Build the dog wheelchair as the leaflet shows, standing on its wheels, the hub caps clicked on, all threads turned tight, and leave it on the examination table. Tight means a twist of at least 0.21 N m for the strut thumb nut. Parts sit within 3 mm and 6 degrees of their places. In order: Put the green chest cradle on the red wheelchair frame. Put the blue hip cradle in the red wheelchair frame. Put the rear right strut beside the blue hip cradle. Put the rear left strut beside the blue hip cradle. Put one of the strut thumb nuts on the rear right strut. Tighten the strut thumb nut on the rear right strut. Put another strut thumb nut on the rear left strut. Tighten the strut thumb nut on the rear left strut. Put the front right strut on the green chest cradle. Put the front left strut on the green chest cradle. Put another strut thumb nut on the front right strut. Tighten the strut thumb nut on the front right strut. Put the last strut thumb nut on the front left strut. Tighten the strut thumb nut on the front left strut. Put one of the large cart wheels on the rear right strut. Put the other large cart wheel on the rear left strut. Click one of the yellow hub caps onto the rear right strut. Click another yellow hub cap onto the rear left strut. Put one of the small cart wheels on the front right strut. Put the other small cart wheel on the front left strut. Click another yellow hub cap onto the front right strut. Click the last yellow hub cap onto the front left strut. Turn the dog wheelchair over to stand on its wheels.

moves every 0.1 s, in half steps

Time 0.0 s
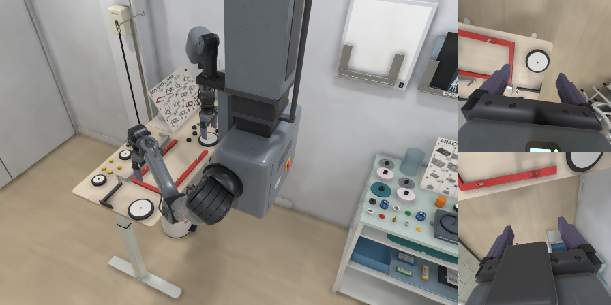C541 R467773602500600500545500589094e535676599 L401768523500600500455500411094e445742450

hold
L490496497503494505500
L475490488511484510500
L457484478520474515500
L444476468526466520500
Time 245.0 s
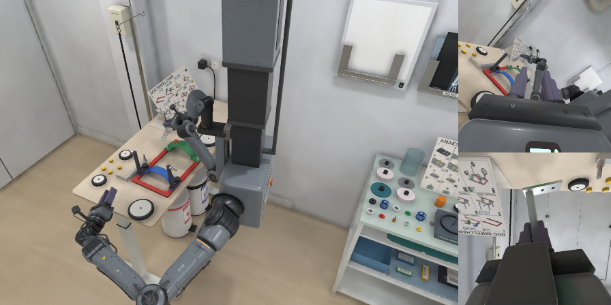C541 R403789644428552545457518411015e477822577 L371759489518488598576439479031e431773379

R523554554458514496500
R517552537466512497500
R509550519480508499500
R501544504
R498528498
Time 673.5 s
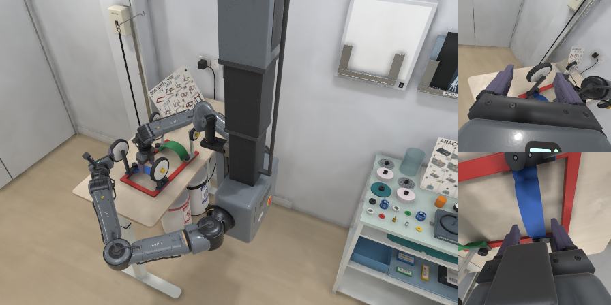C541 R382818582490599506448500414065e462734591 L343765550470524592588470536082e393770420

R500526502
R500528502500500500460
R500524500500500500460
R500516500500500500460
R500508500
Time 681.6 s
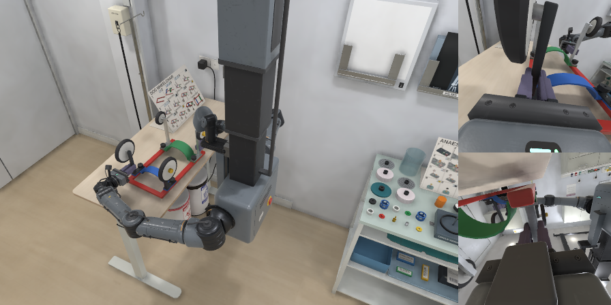C541 R448812617448506415586499448015e556776636 L365813583551505586586499449015e394790470

R496450501487498478500 L498496502487500480500
R494438501486498474500 L500494502485500476500
R492440501484498473500 L502496500486500474500
R490442501484498473500 L502498498486500474500
R488442500483498475500 L503496496485500476500
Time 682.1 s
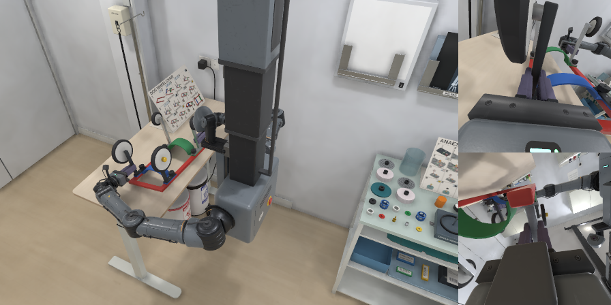C541 R447798617450506414582472450015e558775636 L365813582552505585582472451015e394790470

R484440500484498473500 L503496494486500474500
R482438501484498473500 L505498493484500471500
R482444501484498473500 L505498491484500473500
R480450501483498475500 L505500491486500474500
R476452501482498473500 L508502489486500474500
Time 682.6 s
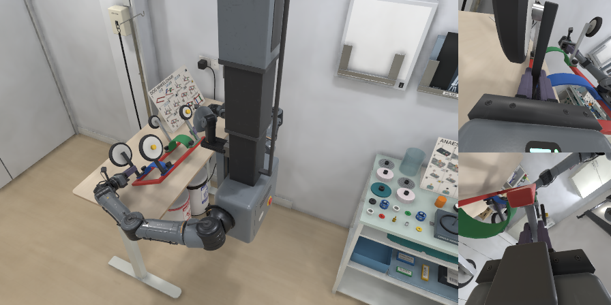C541 R443784617451505413571444456015e555773637 L367814579554504584571444457015e394791467

R473452502482498473500 L508502487484500471500
R471456502482498473500 L508502485484500471500
R469460504482498473500 L510504483484500471500
R467464503482498471500 L513506482484500471500
R463466503480498471500 L513508480484500469500
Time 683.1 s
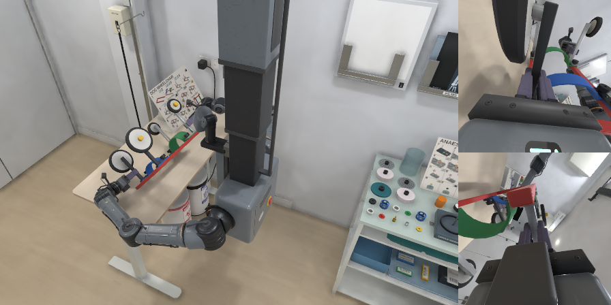C541 R435773618452504412551420468015e547770639 L370816574554503584552420469015e393794461

R463470505480498471500 L513506480484500471500
R463472505482498473500 L513504480484500471500
R461472505482500473500 L513500478484500471500
R457470504480500471500 L514496476484500469500
R455468506480500471500 L516488474484500469500
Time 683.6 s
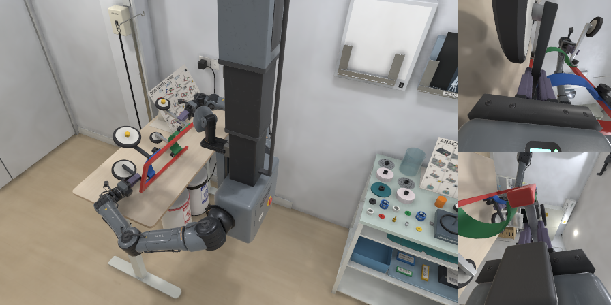C541 R425766620453503412525405484015e536769640 L374818567555502583526405485015e393799452

R455468506480500471500 L516482474484500469500
R455468506480500471500 L516476474484500469500
R453466505480500471500 L516472474484500469500e508524471
R453468507480500471500 L516468474484500469500e510524471
R453468507480500471500 L515464476484500469500
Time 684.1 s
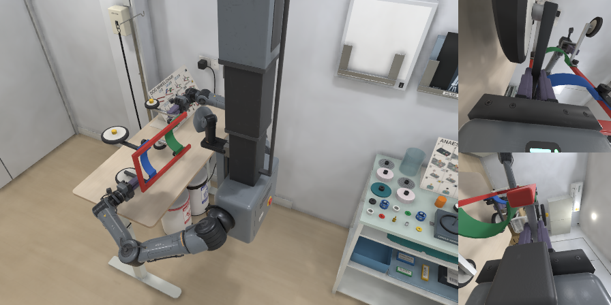C541 R413758622454501411494400502015e523768640 L379813559555500583495400503015e395804443

R455472506480500471500 L516462474484500469500
R455476504480502471500 L516462474484500469500
R455482506480502471500 L515464476484500469500
R455486506480502471500 L515464476484500469500
R457492506480502471500 L515464478484500471500
